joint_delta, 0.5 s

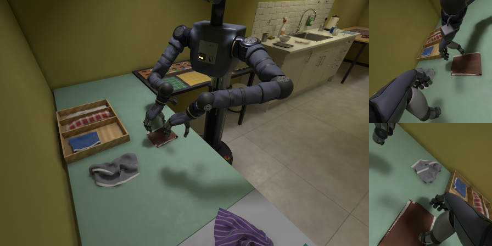R joints 40 15 -58 98 12 -97 70, 525 -41 89, -10 3 -99, 96 -25 -10, 75, tips 15 2 125, 21 92 126, 4 92 125, -12 90 122, -28 94 107. L joints 75 49 -85 93 93 -46 -26, 579 155 183, 9 -3 -100, -45 89 -6, 60, tips 15 -9 124, 21 -84 125, 4 -85 125, -12 -85 122, -27 -87 109. Torso joints 761. Base. Camera 1059 566 732, -63 -48 -61, -62 78 2

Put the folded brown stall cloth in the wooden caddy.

R436498438566415468580505t500497500i500502500m500503500r500505500l500502500 L500500500500500500500501t500500500i500501500m500500500r500500500l500499500 B500500500
